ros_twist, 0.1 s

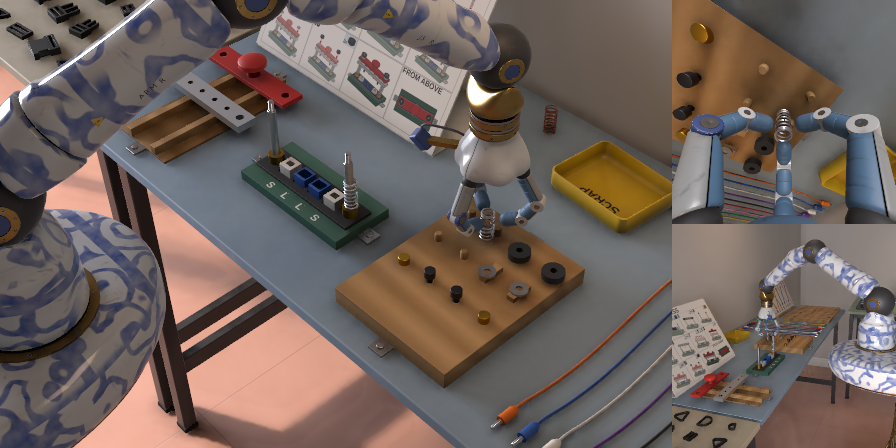R 592 -211 55, 1 0 -100, 100 -1 1, 28, tips 0 -22 133, 19 11 132, -19 11 132. Base. Camera -204 -871 988, 47 57 -67, 74 -67 -5

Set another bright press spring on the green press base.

twist: {linear: {x: 0.000, y: 0.000, z: 0.000}, angular: {x: 0.00, y: 0.00, z: 0.00}}
gripper: {position: 0.018}
thumb: {thumb_x: 0.000, thumb_y: 0.012, thumb_z: 0.001}
index: {index_x: 0.033, index_y: 0.020, index_z: 0.001}
middle: {middle_x: -0.023, middle_y: 0.020, middle_z: 0.001}
cmd_vel: {linear: {x: 0.000, y: 0.000}, angular: {z: 0.00}}
